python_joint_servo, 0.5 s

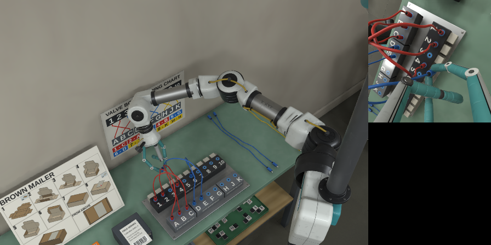R joints 95 31 -113 55 -60 90 -126, 592 -177 157, -33 15 -93, 76 -54 -36, 39, tips 0 54 154, 10 4 200, -11 5 200. Torso joints 402. Base. Camera 153 752 1565, 23 -63 -74, -95 -32 -2
arm.servo_j([1.653, 0.540, -1.978, 0.963, -1.047, 1.564, -2.194])
arm.gripper.move(0.039)
arm.move_thumb(0.000, 0.054, 0.154)
arm.move_index(0.010, 0.004, 0.200)
arm.move_middle(-0.011, 0.005, 0.200)
torso.move(0.402)
base.move(0.000, 0.000, 0.000)

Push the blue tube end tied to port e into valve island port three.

arm.servo_j([1.529, 0.473, -2.003, 0.867, -0.981, 1.585, -2.208])
arm.gripper.move(0.023)
arm.move_index(0.002, 0.002, 0.197)
arm.move_middle(-0.004, 0.004, 0.198)
